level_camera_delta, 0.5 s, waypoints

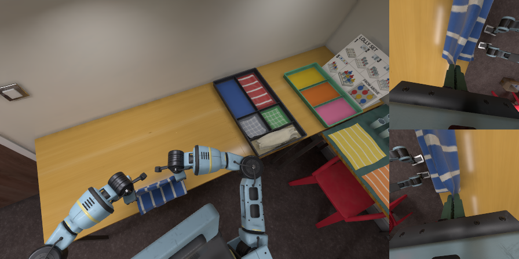R -43 1009 268, 0 100 -2, -40 2 91, 3. L -254 1009 171, 1 100 -1, 40 -2 -92, 3. Base. Camera 1943, 4 89 46, 100 -4 0

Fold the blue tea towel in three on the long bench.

R487490531496500499499 L487488530496500499497
